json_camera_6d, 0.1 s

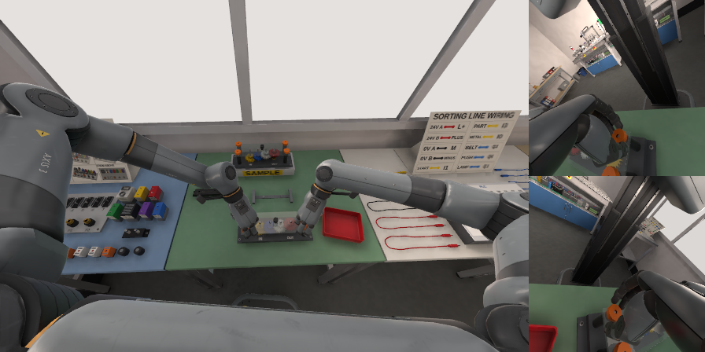R 155 179 631, -1 62 78, -60 62 -50, 31, tips 17 23 124, 26 71 125, 6 71 124, -13 40 66. L -70 186 626, 0 61 79, -65 -60 46, 20, tips 18 -28 123, 25 -66 124, 6 -65 124, -13 -41 58. Base. Camera 1505, 0 -62 -78
{"right": {"position": [0.155, 0.179, 0.631], "rotation": [0.801, 0.474, -0.365, -0.598, 0.625, -0.502], "gripper": 0.031, "thumb": [0.017, 0.023, 0.124], "index": [0.026, 0.071, 0.125], "middle": [0.006, 0.071, 0.124], "ring": [-0.013, 0.040, 0.066]}, "left": {"position": [-0.070, 0.186, 0.626], "rotation": [-0.757, 0.520, -0.397, -0.654, -0.599, 0.463], "gripper": 0.020, "thumb": [0.018, -0.028, 0.123], "index": [0.025, -0.066, 0.124], "middle": [0.006, -0.065, 0.124], "ring": [-0.013, -0.041, 0.058]}, "base": [0.000, 0.000, 0.000]}

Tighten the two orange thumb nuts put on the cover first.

{"right": {"position": [0.155, 0.180, 0.630], "rotation": [0.987, 0.126, -0.099, -0.160, 0.770, -0.618], "gripper": 0.023, "thumb": [0.017, 0.028, 0.124], "index": [0.026, 0.066, 0.125], "middle": [0.006, 0.067, 0.124], "ring": [-0.013, 0.040, 0.066]}, "left": {"position": [-0.068, 0.186, 0.625], "rotation": [-0.975, 0.179, -0.135, -0.224, -0.772, 0.595], "gripper": 0.006, "thumb": [0.018, -0.037, 0.121], "index": [0.025, -0.063, 0.123], "middle": [0.006, -0.062, 0.123], "ring": [-0.013, -0.042, 0.057]}, "base": [0.000, 0.000, 0.000]}
